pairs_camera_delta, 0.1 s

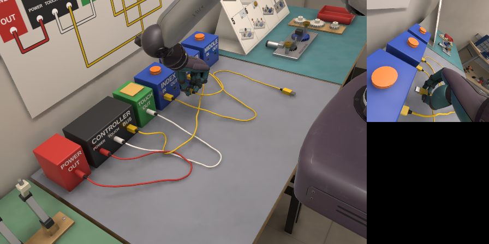R 22 -96 959, 7 75 65, 68 -52 52, 8, tips 15 34 124, 24 58 126, 6 57 125, -10 43 56, -22 42 51. Base. Camera 1394, -8 -76 -64

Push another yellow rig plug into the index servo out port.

position x=-3 y=+4 z=+5 rotation rx=-0.2 ry=+0.6 rz=+0.4 grip=-8 thumb thumb_x=+2 thumb_y=+18 thumb_z=-6 index index_x=-2 index_y=-11 index_z=-4 middle middle_x=+0 middle_y=-9 middle_z=-4 ring ring_x=+0 ring_y=+0 ring_z=+0 little little_x=+0 little_y=+0 little_z=+0
